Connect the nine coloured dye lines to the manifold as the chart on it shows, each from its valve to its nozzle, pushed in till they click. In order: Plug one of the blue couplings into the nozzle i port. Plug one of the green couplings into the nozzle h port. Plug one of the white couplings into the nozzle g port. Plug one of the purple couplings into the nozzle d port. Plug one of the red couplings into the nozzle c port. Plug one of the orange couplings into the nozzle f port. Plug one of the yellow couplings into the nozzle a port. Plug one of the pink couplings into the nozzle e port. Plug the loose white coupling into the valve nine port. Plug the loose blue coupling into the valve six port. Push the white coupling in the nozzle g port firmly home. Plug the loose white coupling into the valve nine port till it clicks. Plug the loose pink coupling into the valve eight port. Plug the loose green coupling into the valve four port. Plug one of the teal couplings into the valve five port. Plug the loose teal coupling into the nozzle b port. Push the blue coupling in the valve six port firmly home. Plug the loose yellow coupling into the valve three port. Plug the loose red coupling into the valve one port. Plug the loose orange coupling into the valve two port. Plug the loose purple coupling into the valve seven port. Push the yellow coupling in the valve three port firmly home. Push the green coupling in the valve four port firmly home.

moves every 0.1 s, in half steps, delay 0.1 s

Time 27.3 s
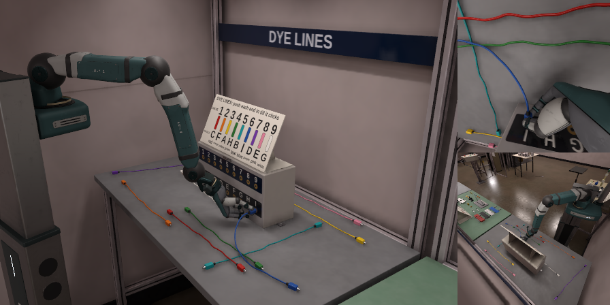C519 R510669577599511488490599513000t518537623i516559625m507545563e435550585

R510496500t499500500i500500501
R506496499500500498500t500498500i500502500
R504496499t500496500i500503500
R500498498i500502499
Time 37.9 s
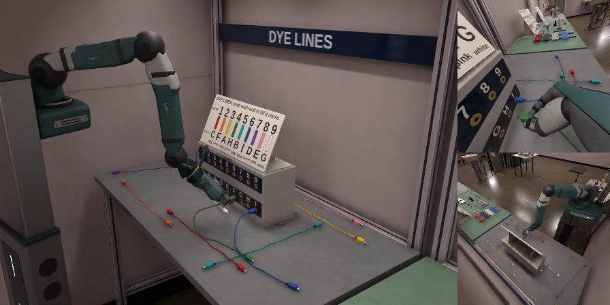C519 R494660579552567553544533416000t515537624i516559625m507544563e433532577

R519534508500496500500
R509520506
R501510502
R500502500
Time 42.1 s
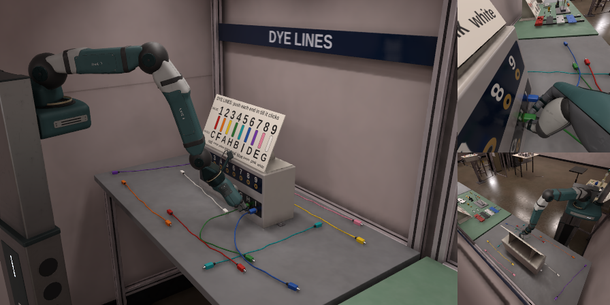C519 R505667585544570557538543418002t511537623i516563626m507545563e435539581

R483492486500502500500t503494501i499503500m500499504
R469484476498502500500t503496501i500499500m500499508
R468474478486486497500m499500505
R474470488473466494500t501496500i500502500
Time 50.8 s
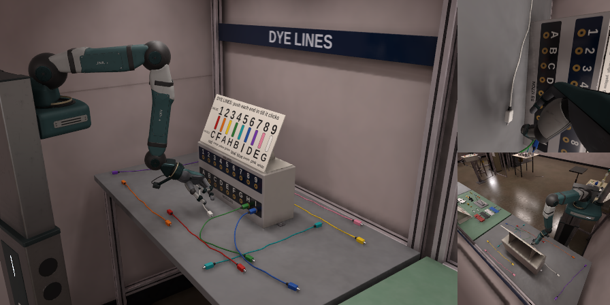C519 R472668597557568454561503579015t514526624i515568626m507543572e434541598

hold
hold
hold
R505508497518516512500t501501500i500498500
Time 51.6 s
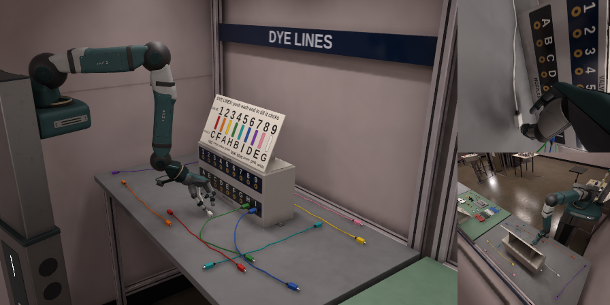C519 R473673597538584460575498566013t515527624i515567626m507543574e434539596

R505518497527536523500i500499500
R504520499516520512500t500504499i500495499m500500499
R502518500505506503500t500504500i500495500m500500501
R500510500t500504500i500495500
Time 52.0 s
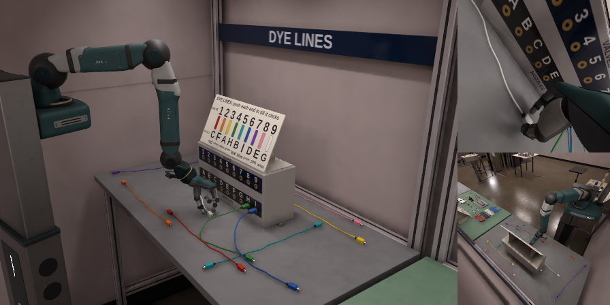C519 R473677596515595472589500546012t515528624i515566625m507543574e435539594

R500502500500500500500i500496500
Rt500503500i501495500
Rt500504500i501495500
Ri500495500
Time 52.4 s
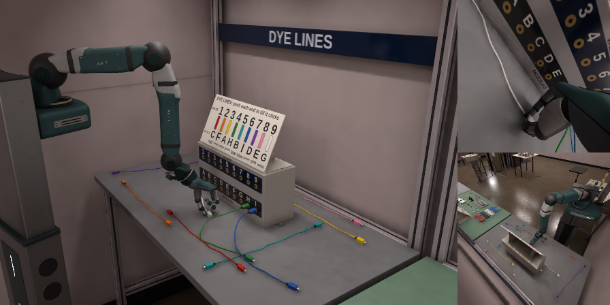C519 R473679596514595473589500545005t516532624i516560625m507543575e435540594

Rt500502499i500497499m500500499
Rt500503499i500496498m500500497
Rt500506498i501495498
Rt500506499m500500497
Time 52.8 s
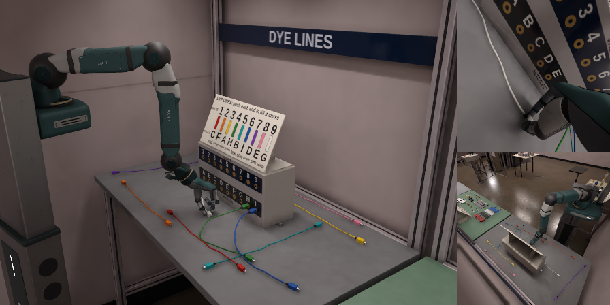C519 R473679596514595472589500545004t515532624i516558626m507543574e435540594

Rm500500497
hold
hold
R500502500487484493500
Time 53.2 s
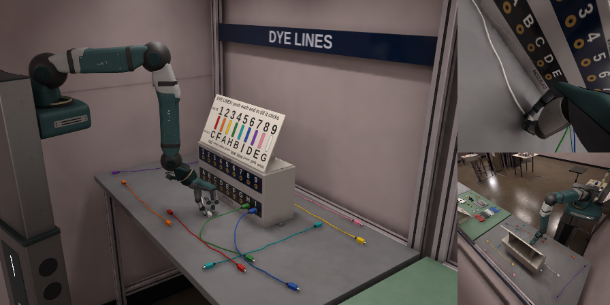C519 R473679596514595472589500545003t515533624i516558625m507543570e435540594

R499502498473466483500
R497504497468462478500m500500499
R497506497467466474500
R497506497468468470500
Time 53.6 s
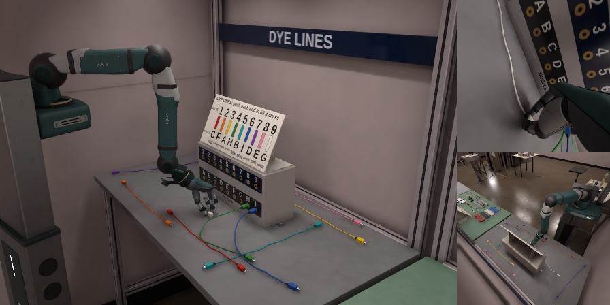C519 R474679596530587462579500562003t515533624i516558625m507543569e435543595

R497508497469470468500
R497508497469474466500
R496508499471478464500
R498504500483488477500
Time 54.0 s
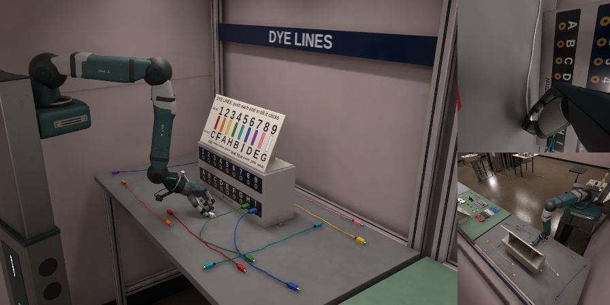C519 R474679595558566453563500578003t515533624i516558625m507544569e435553596

R498502500
R500500500499500498500
hold
hold
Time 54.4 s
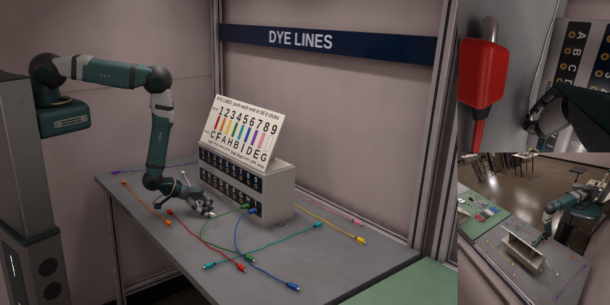C519 R474680595567556451558500581003t515533624i516558625m507544569e434559597

Rt501507498i501492498
Rt502516495i502484495
Rt504526490i505474489m500501498
R502500500500500500500t504530487i506471486m500500497
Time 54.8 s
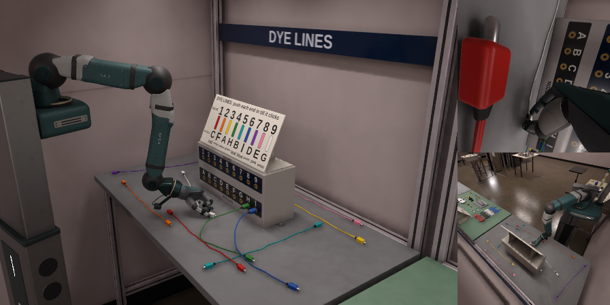C519 R474680595567556451558500581002t515533624i516557626m507543569e434559597

Rt504530487
Rm500500497
hold
Rm500501498
R500496500
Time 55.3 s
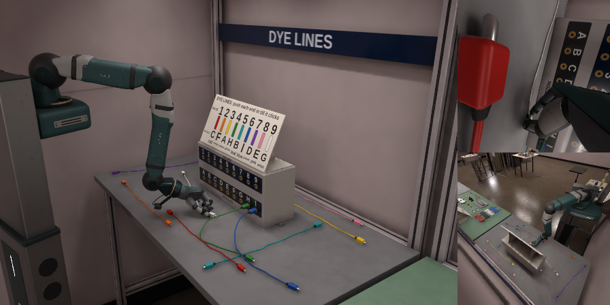C519 R474680595567556451558500581001t515534624i516557626m507544565e434559597

R500474500
R500448498
R502418490500502500500
R506396483498504500500
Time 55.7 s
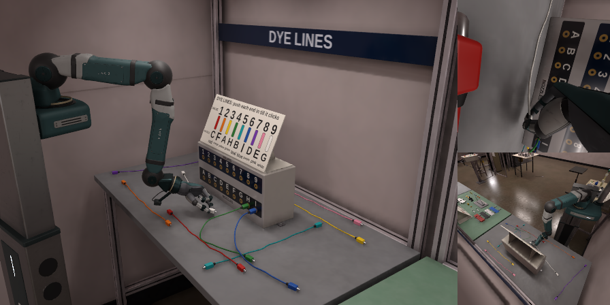C519 R474674595567556451558500581001t515534624i516557626m507545564e435553597

R507384477496504499500
R509380471494504501500
R511380470492502500500
R511380470490502500500
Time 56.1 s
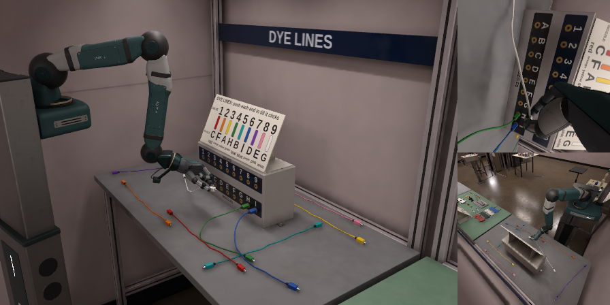C519 R476649590566555449560502580001t515534624i516557626m507545564e433528594

R510382467488500499500
R512382468484500498500
R515382464484498500500
R517384461481498502500
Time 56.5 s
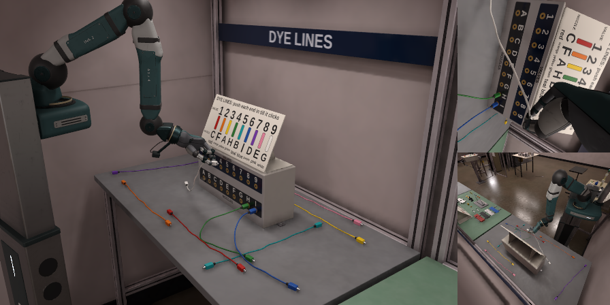C519 R478623584566549444560509579001t515534624i516557626m507545564e422502590

R523388456479498501500
R528394449479500501500
R539400441479502501500
R549408433481502504500
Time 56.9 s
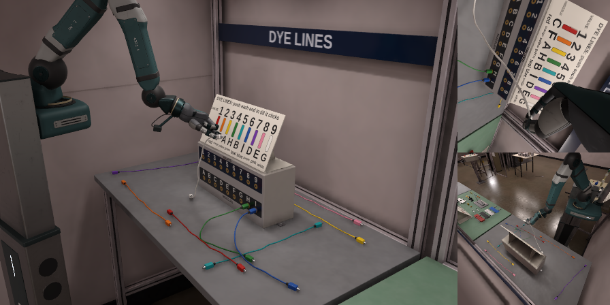C519 R483597575567541438559522578001t515534624i516557626m507545564e404483585

R557420425480504506500
R564432421480504506500
R571444416480502506500
R575456411478502505500
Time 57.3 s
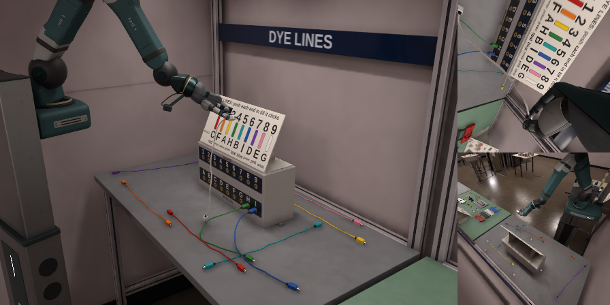C519 R495579559564533431559535572001t515534624i516557626m507545564e395477581

R577470407480502506500
R581480408482502506500
R583488409482500508500
R583494409480498508500
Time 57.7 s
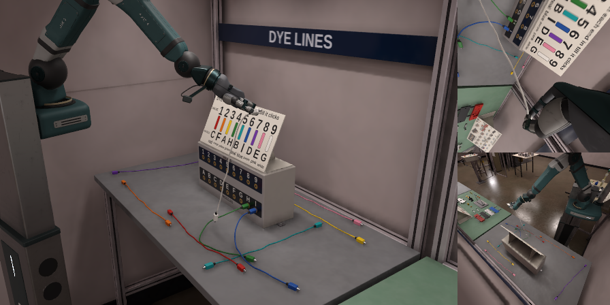C519 R512571539562526426558549565001t515534624i516557626m507545564e401482575

R583498409482498508500
R583500411482498508500
R580500414484496508500
R575500417484496508500
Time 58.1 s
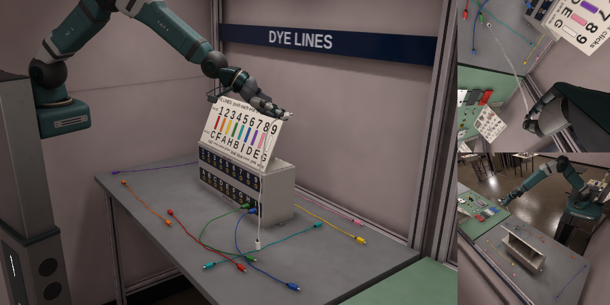C519 R531570519561519423553561558001t515534624i516557626m507545564e413495567

R568500428486496509500
R557506442488496507500
R533532475486492507500
R504560509486488509500
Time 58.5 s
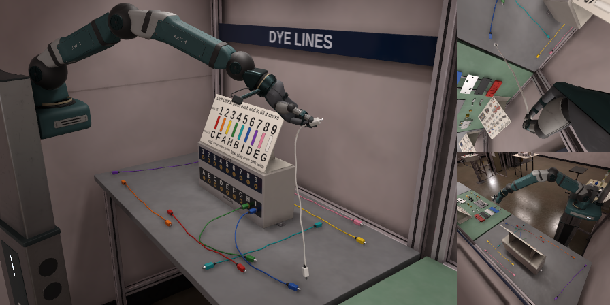C519 R546570503562515423547571552001t515534624i516557626m507545564e423513559

R473572543486484509500
R451576567484482508500
R443576577483480510500
R440578578485478513500
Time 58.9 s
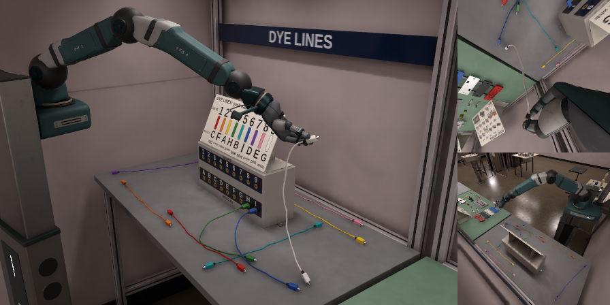C519 R542584510570511429536580548001t515534624i516557626m507545564e423512561

R443578577485478513500
R441578574485478511500
R441576576485478511500
R441576576485476513500
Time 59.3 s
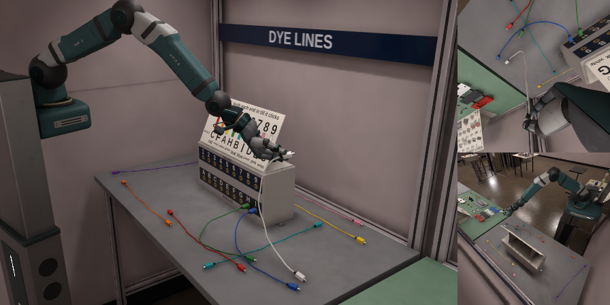C519 R529601528580510441521588543001t515534624i516557626m507545564e422508567

R443578577485476513500
R443578575483476510500
R443576577483474510500
R441576576485474511500
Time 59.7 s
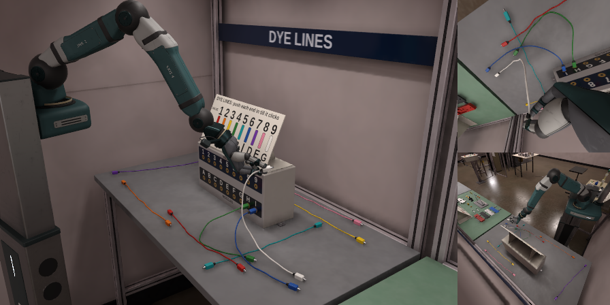C519 R516618545589510455506594534001t515534624i516557626m507545564e424509572

R441578576488476509500
R443576577488476507500
R443576577488476507500
R443576577490476506500
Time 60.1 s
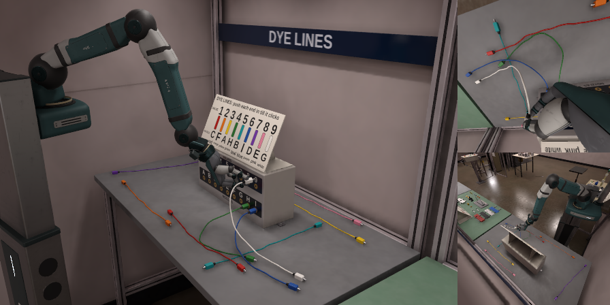C519 R503635562595513471494597523001t515534624i516557626m507545564e428516577

R443576577493478504500
R445576577495480505500
R453580577495480503500
R466580572496482501500
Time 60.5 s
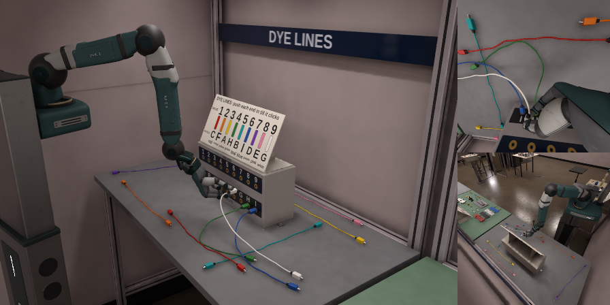C519 R491652579598515486487598516001t515534624i516557626m507545564e433528586

R493566554498488501500
R519548531500494500500
R527530515
R523516506
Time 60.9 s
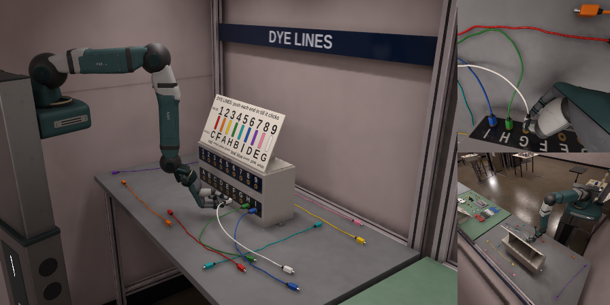C519 R489667591599515496485598513001t515534624i516557626m507545564e435542592

hold
R502500500
hold
hold
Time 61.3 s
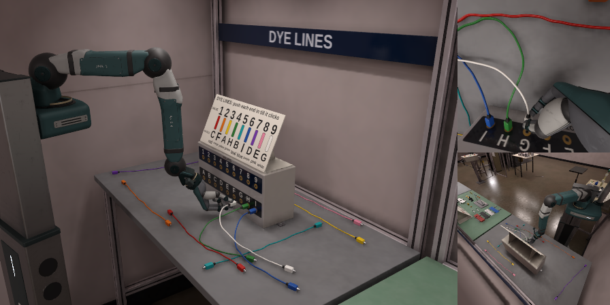C519 R492669591599516496485598513001t515534624i516557626m507545564e435544593

hold
R507498506504504507500
R514496510509508512500
R514496510
R511498507
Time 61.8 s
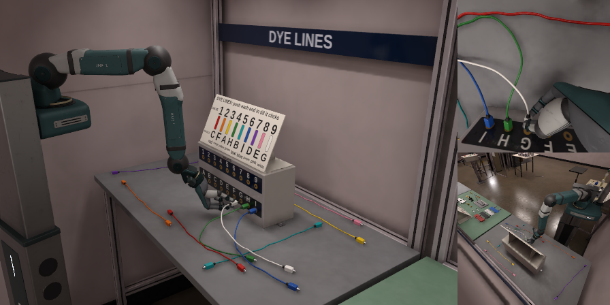C519 R494669592598520494481597517001t515534624i516557626m507545564e435542594

R511500507
R513500507
R513498507500498500500
R514498510
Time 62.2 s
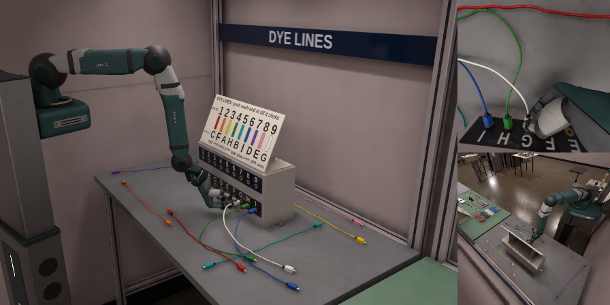C519 R496669593597521494480596518001t516534624i516557626m507545564e435542594

R513498507
hold
hold
R515498506t504534484i507467482m500500499
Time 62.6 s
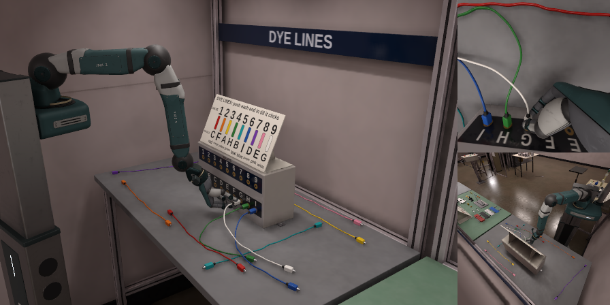C519 R496669594597522494479596517001t517535624i516557626m507545564e435542595

R517496508t504535483i507466481
R520496509
R522496509
R524494510499498498500
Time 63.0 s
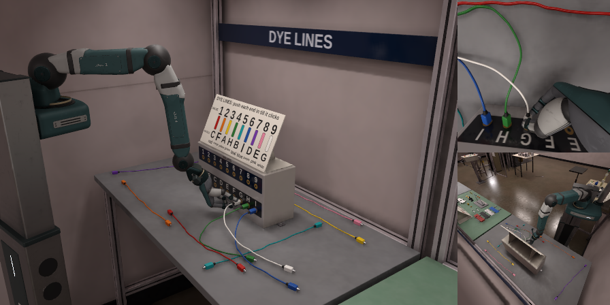C519 R497669595597522494479596518001t518535624i516557626m507545563e435542595

R525494508
R519496507
hold
hold
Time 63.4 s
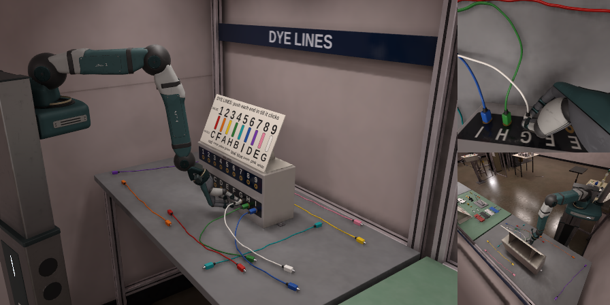C519 R497669595597522495479596517001t519535624i516557626m507545563e435542595

R514496503t500518493i503481492
R510496500t500501500i500499500
R506496499t500498500i500502500
R502498499t500496500i500504500
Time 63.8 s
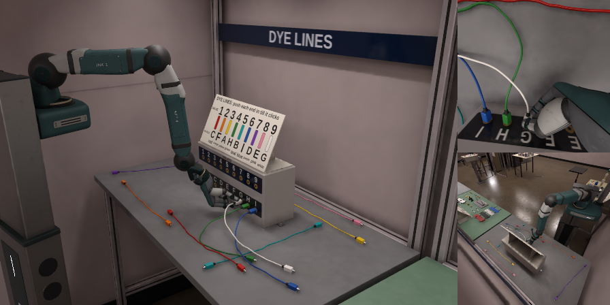C519 R497669595597522495479596517002t518535624i516558626m507545563e435542595

Rt499493500i500506499m500500502
R495498497500502500500t498494500m500500504
R475496492t497498500m500499504
R454492493i499500500m499499507
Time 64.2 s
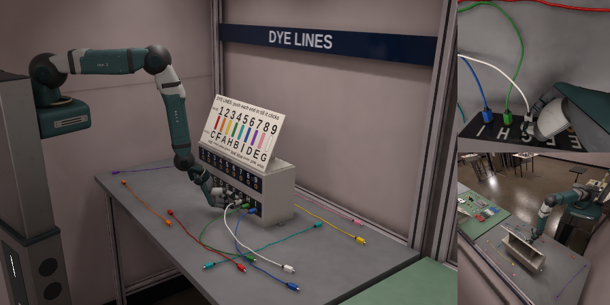C519 R497668595597522495480596517011t518529624i516564625m507545565e435542595

R433480513502498499500m499500504
R419468538504496499500t499498500i499502500m499501504
R420456561509494498500i500502500m500500502
R424450579515494497500m500500502
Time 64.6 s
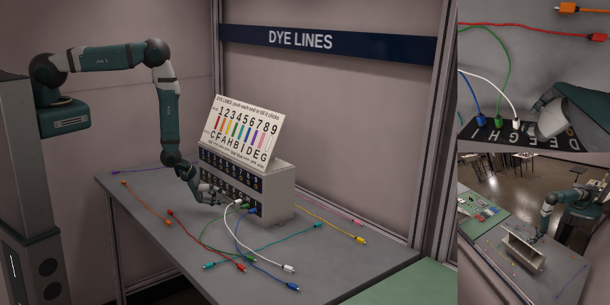C519 R484664598598521496480596519011t515528624i515565626m506544571e434536597

R428448586521498499500m500500502
R430448588527502500500m500500502
R429448590531502501500
R429448592532502503500
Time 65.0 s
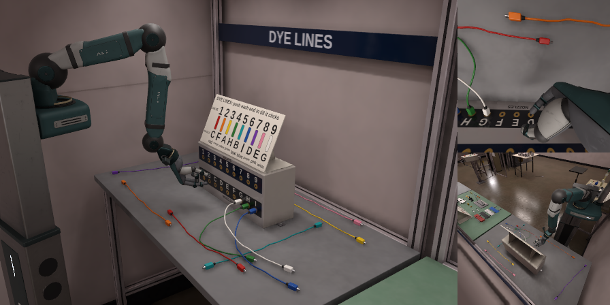C519 R468653615598521500480592533014t515527624i515567626m506544573e429525611

R430448595534502506500
R432448595534500506500
R435452600533498508500
R439458603532498512500
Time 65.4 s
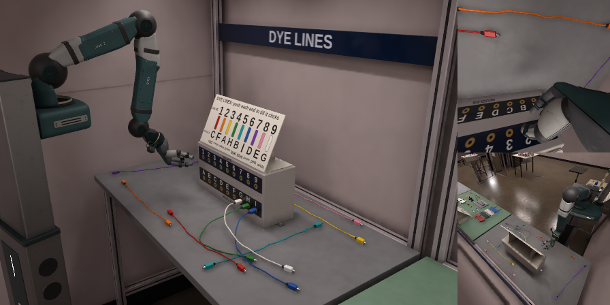C519 R452641635597524504477581554014t515527624i515567626m506544574e419515626

R446464608532498514500
R454472617533498516500
R467486624533500518500
R478498626530502519500
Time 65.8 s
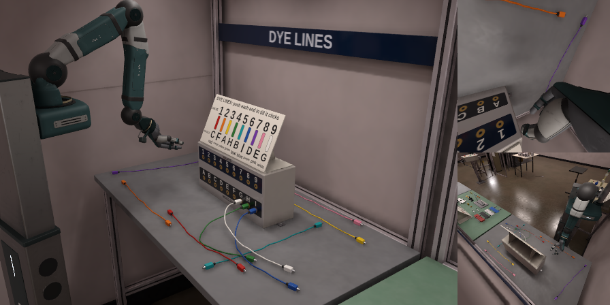C519 R441634658594532511470563572014t515527624i515567626m506544574e405508637

R493510626530506521500
R507524625532512522500
R521536620531514524500
R533546615529518525500
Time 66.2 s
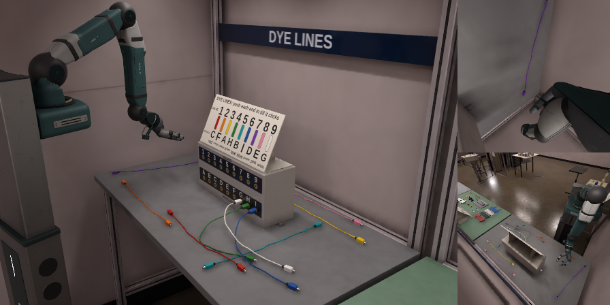C519 R440636684589543514467540586014t515527624i515567626m506544574e398511646

R540552610529518525500
R545554605527518523500
R545556603524516520500
R544558601521514517500
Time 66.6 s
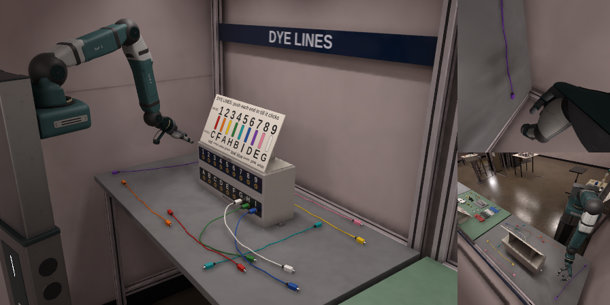C519 R449647707582555512475516596014t515527624i515567626m506544574e400526653

R541562594515508514500
R536566582510504509500
R523568559
R510562535
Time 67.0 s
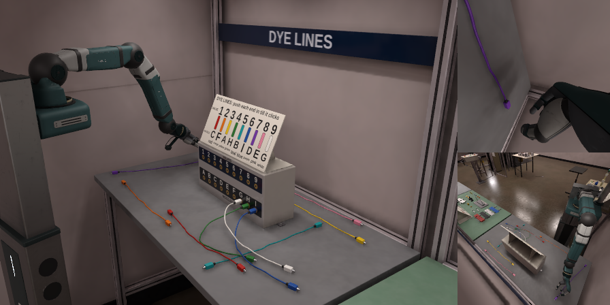C519 R459661726577562513482502598014t515527624i515567626m506544574e400548656

R502538517
R496514507502500500500
R497502503
hold
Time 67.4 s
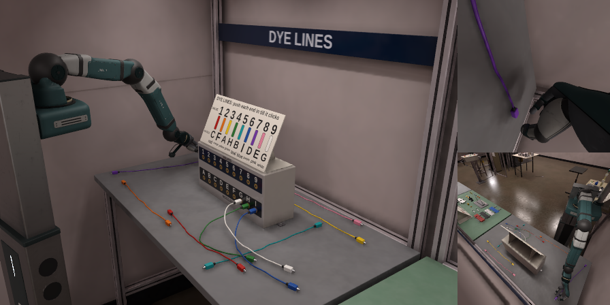C519 R461670731577562514481501598014t515527624i515567626m506544574e399561656

R500500500
hold
hold
R501518504502500500500
R503536507504502499500
